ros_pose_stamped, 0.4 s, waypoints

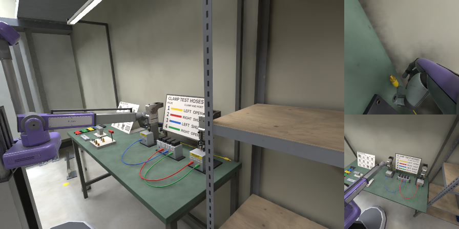R 927 159 29, 13 -56 -82, 97 22 0, 9, tips 17 28 104, 18 67 105, 7 36 87, -9 31 78, -18 32 70. Base. Camera 402 -1308 586, 39 89 -24, 91 -41 -6
pose: {position: {x: 0.9268, y: 0.1592, z: 0.0294}, orientation: {x: 0.594, y: 0.746, z: -0.188, w: 0.234}}
gripper: {position: 0.0086}
thumb: {thumb_x: 0.0175, thumb_y: 0.0280, thumb_z: 0.1040}
index: {index_x: 0.0176, index_y: 0.0671, index_z: 0.1050}
middle: {middle_x: 0.0065, middle_y: 0.0361, middle_z: 0.0867}
ring: {ring_x: -0.0087, ring_y: 0.0311, ring_z: 0.0781}
little: {little_x: -0.0181, little_y: 0.0321, little_z: 0.0699}
base: {forward: 0.0000, left: 0.0000, turn_left: 0.000}

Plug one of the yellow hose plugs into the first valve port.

pose: {position: {x: 0.9344, y: 0.1486, z: -0.0029}, orientation: {x: 0.594, y: 0.747, z: -0.187, w: 0.234}}
thumb: {thumb_x: 0.0174, thumb_y: 0.0281, thumb_z: 0.1040}
index: {index_x: 0.0178, index_y: 0.0669, index_z: 0.1049}
middle: {middle_x: 0.0057, middle_y: 0.0366, middle_z: 0.0865}
ring: {ring_x: -0.0087, ring_y: 0.0307, ring_z: 0.0766}
little: {little_x: -0.0179, little_y: 0.0323, little_z: 0.0700}
base: {forward: -0.0001, left: 0.0002, turn_left: 0.000}
